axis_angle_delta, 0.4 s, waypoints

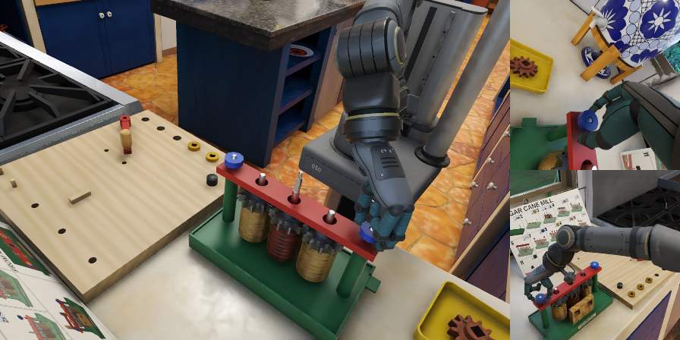R 503 204 164, 0 0 -100, 57 82 0, 20, tips 10 16 105, 16 60 105, 5 38 59. Base. Camera 846 267 471, -63 -48 -61, -67 74 11

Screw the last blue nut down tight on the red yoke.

position: 0.0 0.0 0.0; gripper: 0.2; thumb: -0.7 1.4 0.0; index: 0.8 -1.4 -0.2; middle: 0.0 0.0 0.0
base: 0.0 0.0 0.0
